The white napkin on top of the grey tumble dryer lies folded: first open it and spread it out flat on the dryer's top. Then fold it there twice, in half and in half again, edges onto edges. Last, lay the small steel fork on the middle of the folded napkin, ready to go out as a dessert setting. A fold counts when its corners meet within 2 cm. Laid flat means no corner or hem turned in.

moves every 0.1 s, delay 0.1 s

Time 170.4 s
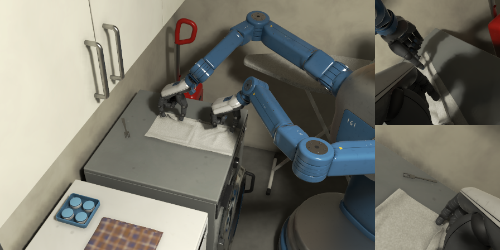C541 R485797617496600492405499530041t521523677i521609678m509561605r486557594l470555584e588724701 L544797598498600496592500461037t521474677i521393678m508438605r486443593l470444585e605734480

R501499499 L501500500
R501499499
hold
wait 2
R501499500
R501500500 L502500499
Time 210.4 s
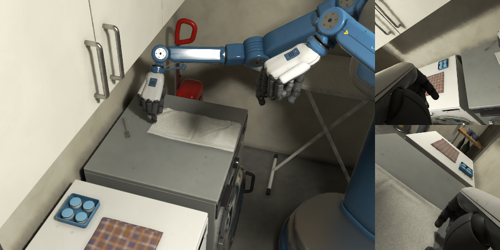C541 R467794616500600500470500405028t521532677i522602678m509562605r486557594l470555585e582734653 L572688500500600500599500513044t521478677i521389678m508438605r486443593l470444585e657637404

R502505500t501506499i501493499m500500499r500500499l501500499
Rt500501500i500498500m500501500r500500501l501500500
Rt500503499i500496499r501500500
Rt500508498i500492498m500500497r500501497l500501497
Rt500510498i501489498m500500495r500500496l501500496
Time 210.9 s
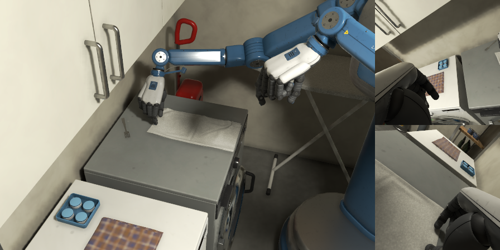C541 R467798615500600500470500405021t522537676i522597678m509562605r486557594l470555585e582734652 L572687500500600500599500513044t521478677i521389678m508438605r486443593l470444585e657637404

R501500499t500507499i500493499r500500496l501501496
R501501499t499492502i499507502m500500503r500500503l500500502
R502498500m500499505r500500503
R502498500t500489502i499509502m500500503r500500503
Ri499506501m500501502r500500501l500500501
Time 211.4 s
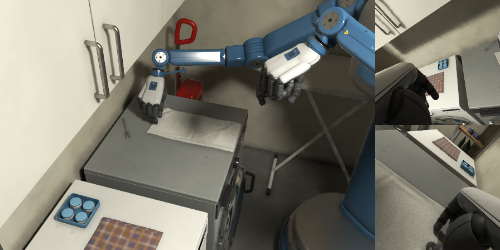C541 R467799615500600500470500405017t521540676i522594678m509561604r486557592l470556583e582734652 L572687500500600500599500513044t521478677i521389678m508438605r486443593l470444585e657637404

Rr500500501
Ri499505500
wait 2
Ri499504501
hold
R502500500t500498501
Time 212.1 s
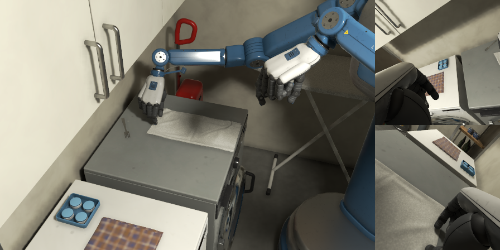C541 R467799615500600500470500405023t522536676i522597678m509562606r486557594l469556584e582734652 L572687500500600500599500513044t521478677i521389678m508438605r486443593l470444585e657637404

R502501500
Ri499502500
R502502499
hold
Rt499499500i499501501
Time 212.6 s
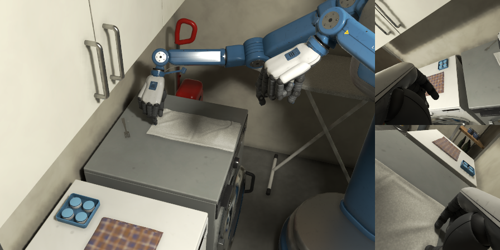C541 R467798615500600500470500405024t521535677i521598678m509562606r486557594l469556584e582734652 L572687500500600500599500513044t521478677i521389678m508438605r486443593l470444585e657637404

R502502500499500500500
hold
Rt500500499i500501500
hold
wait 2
R502502500499500500500i499500500
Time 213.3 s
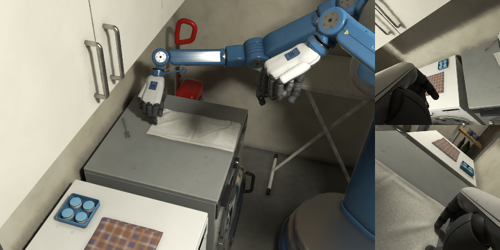C541 R467799615500600499470499405024t521535676i521598678m509562606r486557594l469556584e582734652 L572687500500600500599500513044t521478677i521389678m508438605r486443593l470444585e656637404

Rt500501501
hold
hold
Ri501499500
hold
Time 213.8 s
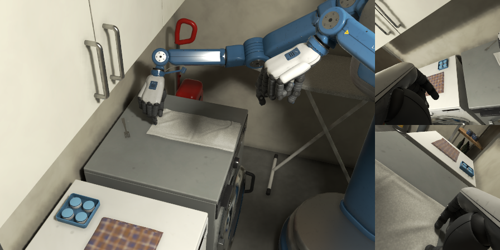C541 R467798615500600499470499405023t521536677i521598678m509562606r486557594l469556584e582734652 L572687500500600500599500513044t521478677i521389678m508438605r486443593l470444585e656637404

hold
Rt500502500i500498500
Rt500505500i500495500
R502502499500500500500t500506500i500494500
Rt500506500i500493500
Rt500506500i500493500
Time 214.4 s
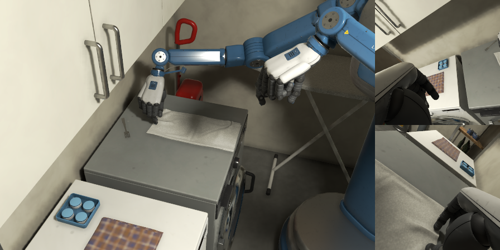C541 R467798615500600500470499405016t521540677i522593679m509562606r486557594l469556584e582734652 L572687500500600500599500513044t521478677i521389678m508438605r486443593l470444585e656637404

Rt500502499i500496499
Rt501512497i502486496m500500498r500500498l501500498
Rt502519494i503480493m500499495r500500496l501501496
Rr500500496
Rt500507498i500494498m500500495r500500496l501501496
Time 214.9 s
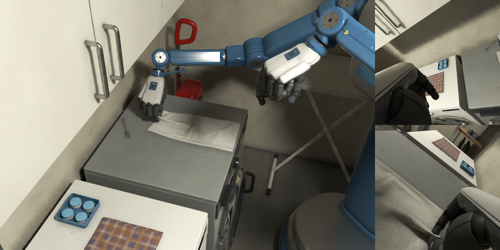C541 R467799615500600499470499405000t523555673i524576674m509562602r486557590l470557581e582734652 L572687500500600500599500513044t521478677i521389678m508438605r486443593l470444585e657637404

Rt500503500i500498500m500500495r500500496l501501497
Rt500501500i500499500r500501496l500501497
Rt500499501i500501501m500500496r500501496l500501497
Rm500500496r499501496l500501497
Rt500506498i501494498m500500496r499501497l500501497
